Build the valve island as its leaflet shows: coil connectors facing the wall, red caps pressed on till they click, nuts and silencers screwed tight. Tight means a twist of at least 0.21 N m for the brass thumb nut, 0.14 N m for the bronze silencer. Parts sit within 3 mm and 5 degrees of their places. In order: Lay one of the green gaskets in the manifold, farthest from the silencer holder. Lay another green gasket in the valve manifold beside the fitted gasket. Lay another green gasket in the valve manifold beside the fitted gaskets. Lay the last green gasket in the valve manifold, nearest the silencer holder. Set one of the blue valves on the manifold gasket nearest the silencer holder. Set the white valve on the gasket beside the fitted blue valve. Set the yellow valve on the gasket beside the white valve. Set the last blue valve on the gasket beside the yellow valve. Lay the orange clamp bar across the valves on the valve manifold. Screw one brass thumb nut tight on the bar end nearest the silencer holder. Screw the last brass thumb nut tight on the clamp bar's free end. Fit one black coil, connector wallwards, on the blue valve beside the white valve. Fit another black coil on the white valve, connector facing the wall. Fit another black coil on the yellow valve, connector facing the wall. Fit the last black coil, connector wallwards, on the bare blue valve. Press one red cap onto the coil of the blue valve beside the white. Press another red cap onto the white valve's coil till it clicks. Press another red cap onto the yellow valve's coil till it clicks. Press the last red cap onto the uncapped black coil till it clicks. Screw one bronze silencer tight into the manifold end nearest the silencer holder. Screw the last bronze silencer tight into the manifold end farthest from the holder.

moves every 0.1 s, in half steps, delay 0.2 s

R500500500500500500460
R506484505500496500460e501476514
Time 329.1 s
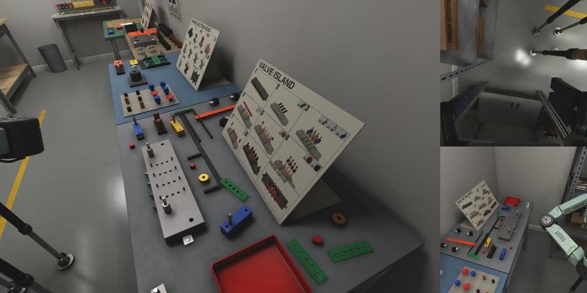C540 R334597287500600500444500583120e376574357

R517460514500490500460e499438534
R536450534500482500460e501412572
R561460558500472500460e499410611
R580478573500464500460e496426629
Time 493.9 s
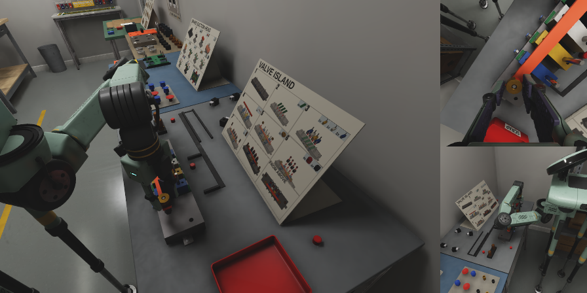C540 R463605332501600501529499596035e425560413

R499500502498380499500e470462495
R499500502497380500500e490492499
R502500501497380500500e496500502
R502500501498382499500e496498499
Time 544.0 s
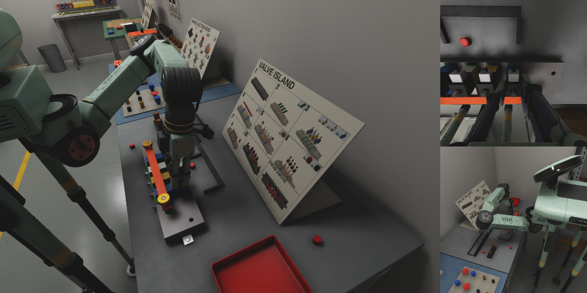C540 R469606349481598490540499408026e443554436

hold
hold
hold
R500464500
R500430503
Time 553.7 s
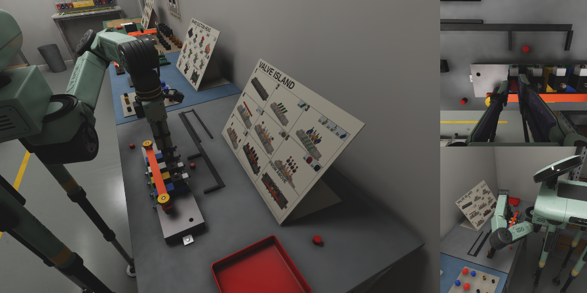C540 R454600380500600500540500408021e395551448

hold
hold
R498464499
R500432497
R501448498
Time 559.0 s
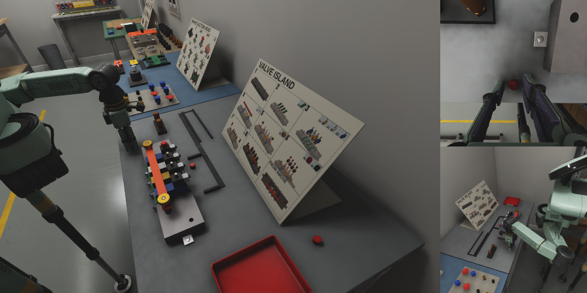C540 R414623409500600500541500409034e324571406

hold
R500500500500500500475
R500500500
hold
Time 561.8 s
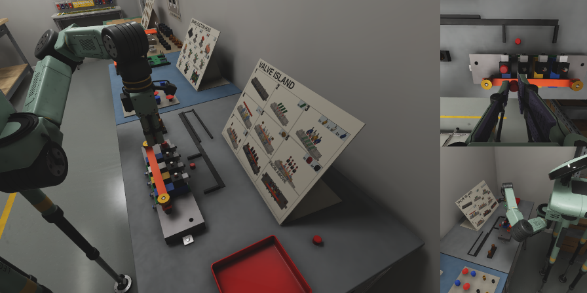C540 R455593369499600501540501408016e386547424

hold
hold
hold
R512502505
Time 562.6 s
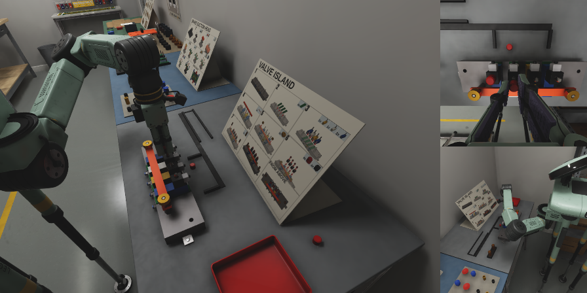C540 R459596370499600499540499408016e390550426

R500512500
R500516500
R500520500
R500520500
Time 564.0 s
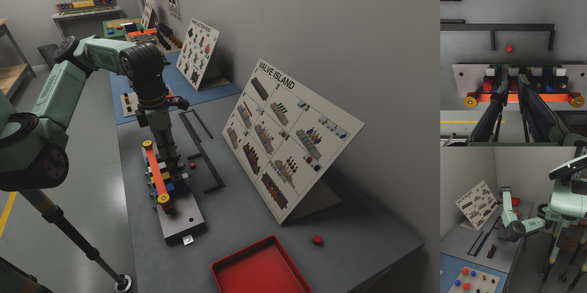C540 R459600370500600500540500408016e389551426

hold
hold
hold
R500500500500500500510
R500500500500500500509
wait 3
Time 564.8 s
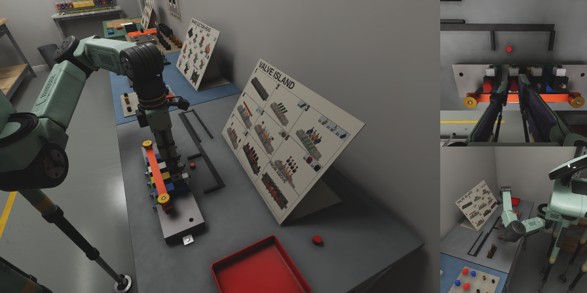C540 R459600370500600500540500408023e389551426

hold
hold
hold
R498500499
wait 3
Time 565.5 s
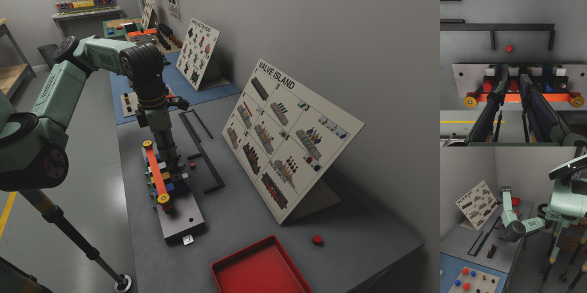C540 R459600370500600500540500408025e389551426

R500474500
R504448501500496500500
R519440511500482500500
R536452523500464500509e512470484
R552488535500448500500e528500498
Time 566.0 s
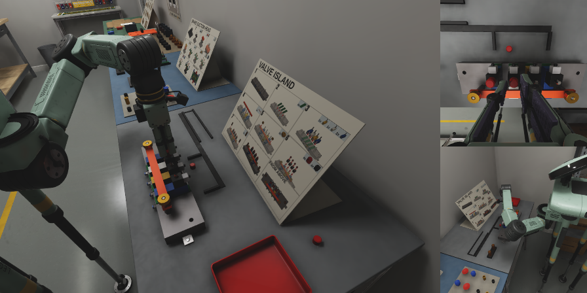C540 R460593370500600500542500409025e390546424

R558528540500438500500e531512504
R546568532500434500500e525528511
R527590518500432500500e517538514
R512592508500438500500e508532512
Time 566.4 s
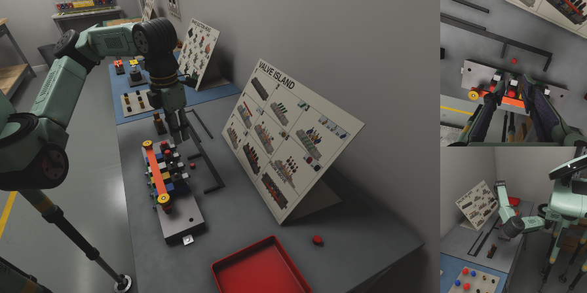C540 R471596378500600499578500438034e395548425

R505582504501448498500
R502566501501466498500
R500546500501484498500
R501524498
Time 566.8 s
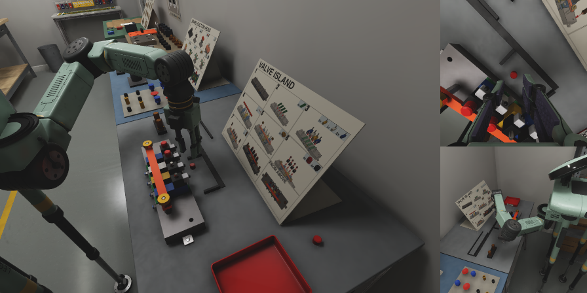C540 R473612379500600500595500469034e396553427

R500508500
hold
hold
R500522500
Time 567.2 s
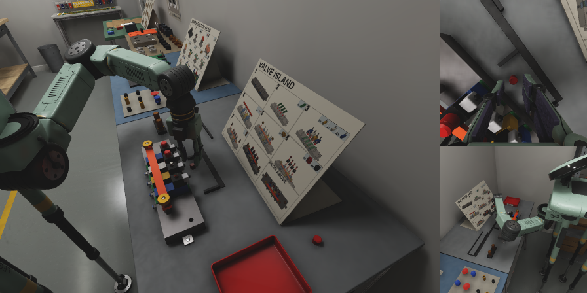C540 R473616379500600500596500473034e396553427

R500540500
R500538500
R500522500
hold
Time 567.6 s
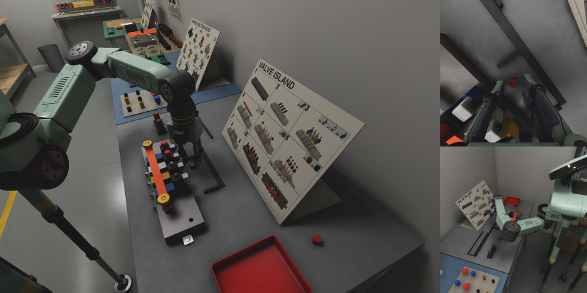C540 R473622379500600500596500473034e397556428

R500502500
R500500500497500500475
hold
R500500500500500500500
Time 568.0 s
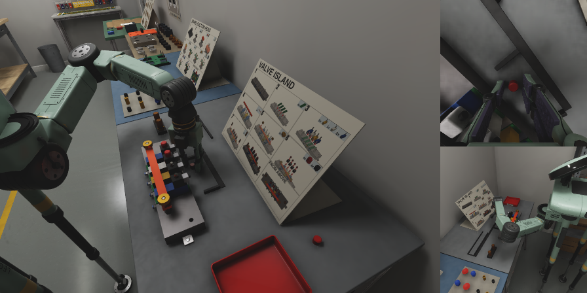C540 R473624379500600499596500473034e397557428

hold
hold
hold
hold
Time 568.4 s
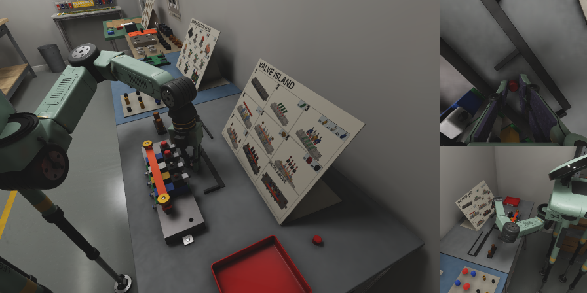C540 R473623379500600499596500473016e397557428

hold
hold
hold
R500468500500508500500
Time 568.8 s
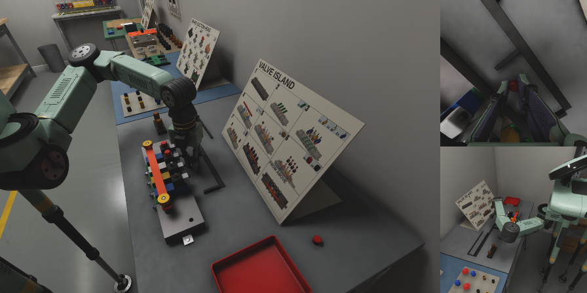C540 R473624379500600499596500473016e397557428

R498434499500518500500
R495404493500538500500e498480493
R490390484500560500500e505486494
R479392463500570500500
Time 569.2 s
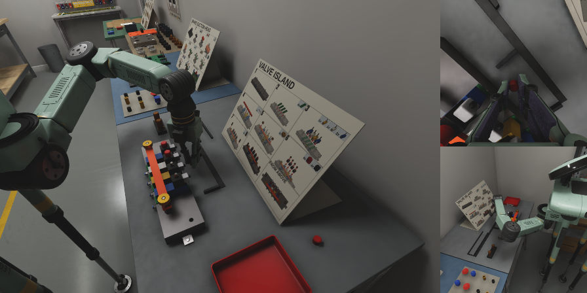C540 R473614379500600499593500463016e396553427

R468404443502572501500
R458444426500568503500
R456486419500560503500
R465514437499542502500
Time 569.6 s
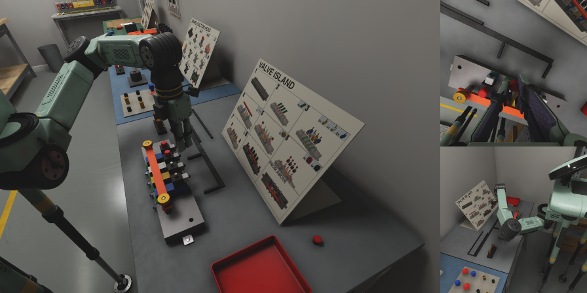C540 R468593370501600500564499423016e399550425

R476524458499528502500
R489518479
hold
hold
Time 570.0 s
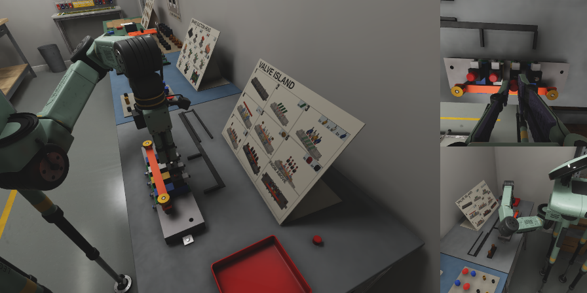C540 R461595358499600500540500408016e404552425

hold
R510502506
R519504511501500498500
R515506508
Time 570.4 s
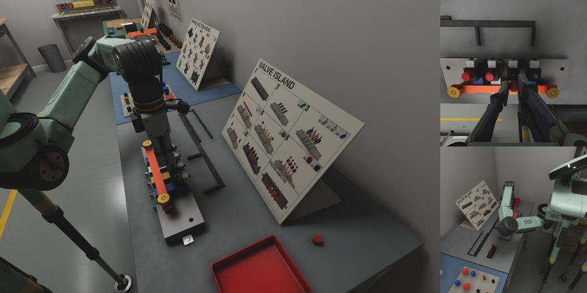C540 R463596359499600500540500408016e404552425

R506506502
R500508500
R500510500
R500518500
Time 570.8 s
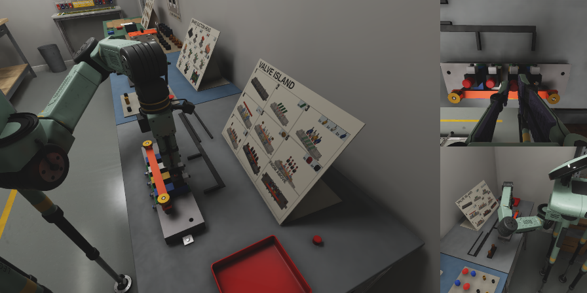C540 R464597359500600500540500408016e405552425

R498522499
R500520500
R500516500
hold
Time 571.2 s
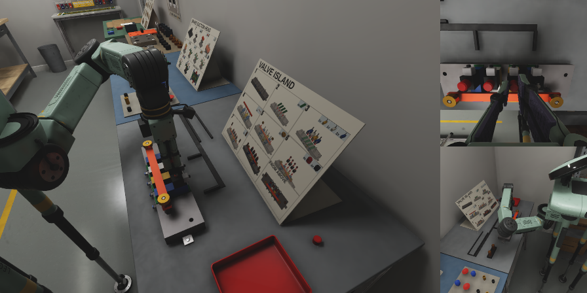C540 R464600359500600500540500408016e405553426

hold
R500504500
R500496500
R500494500
hold
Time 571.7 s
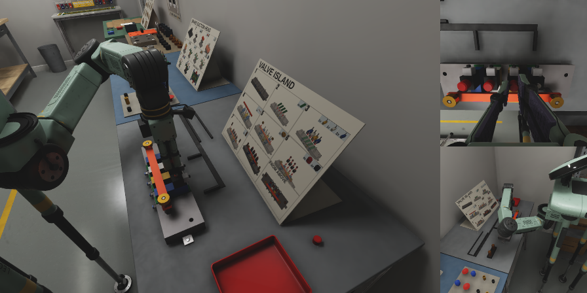C540 R464600359500600500540500408016e405553426

hold
R500500500
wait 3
R500500500500500500510
R500500500500500500509
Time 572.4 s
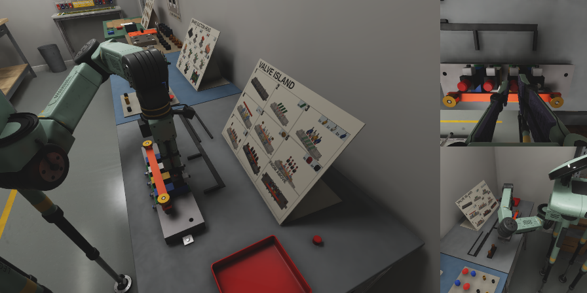C540 R464600359500600500540500408016e404553426

hold
hold
hold
hold
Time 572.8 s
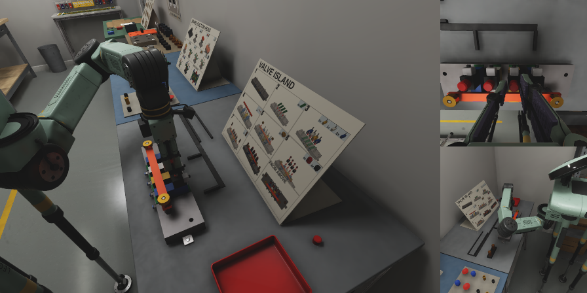C540 R464600359500600500540500408025e404553426

R500474500
R504450495
R525452477
R551466457500500500509
R572484439e588472457
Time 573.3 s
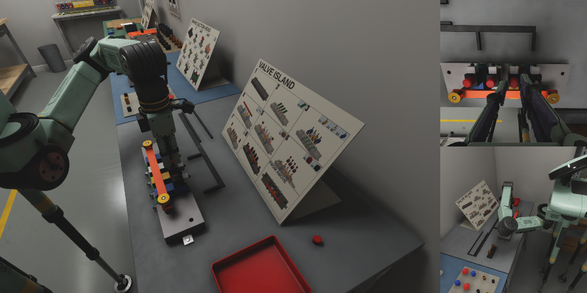C540 R465593358500600500540500409025e407549423

R585496428e616502453
R588500423e618512447
R590502422
R590502422
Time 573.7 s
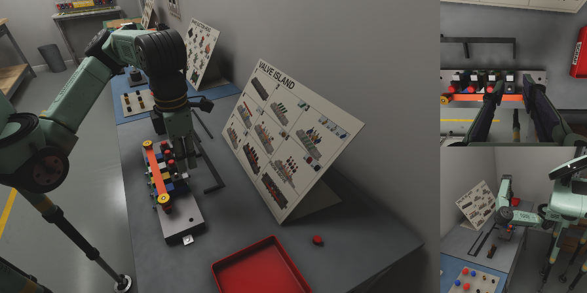C540 R481590345499600500540500408034e430547413

R590500422
R590500425
R590502425
R593502427
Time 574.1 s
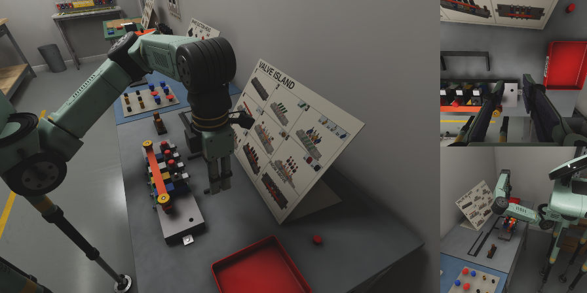C540 R503590326499600500540501409034e448545396

R597502431
R602502441
R607502453
R613504480
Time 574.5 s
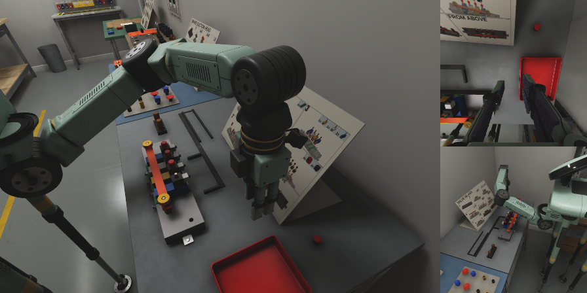C540 R520590313499600500540501408034e462547375

R610512508
R591546524
R567580527
R545598521
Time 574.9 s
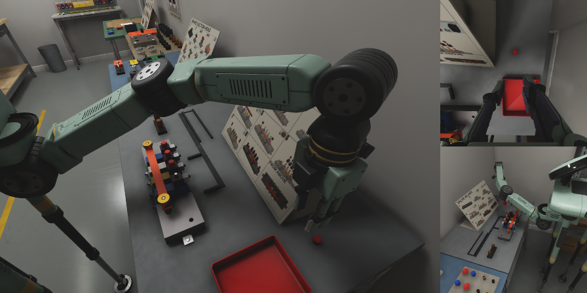C540 R543592310499600500540500409034e471553357

R525594511
R510576506
R503554503
R500528503
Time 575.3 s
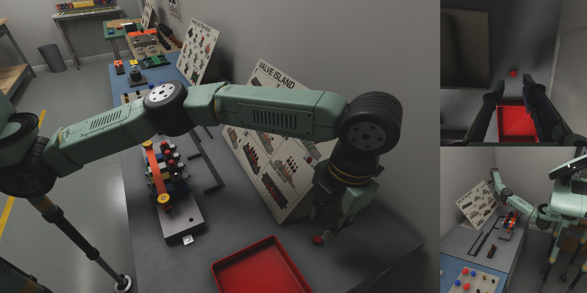C540 R551611313499600500540500409034e474563358

R500510503
hold
hold
R501522498
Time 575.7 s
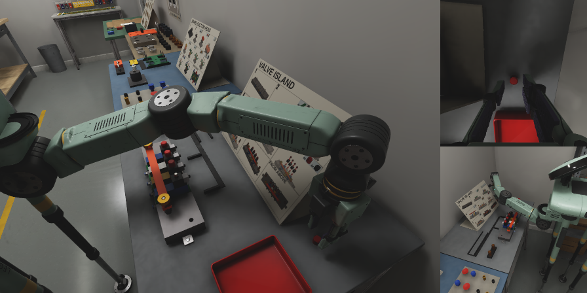C540 R551616314500600500540500409034e474564359

R500542497
R498540499
R500524500
R500510500
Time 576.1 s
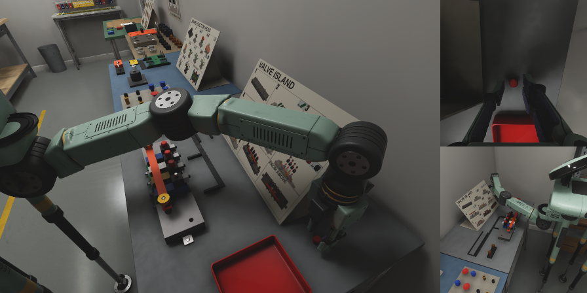C540 R552622314500600500540500408034e474567360

hold
hold
R500498500499500502475
hold
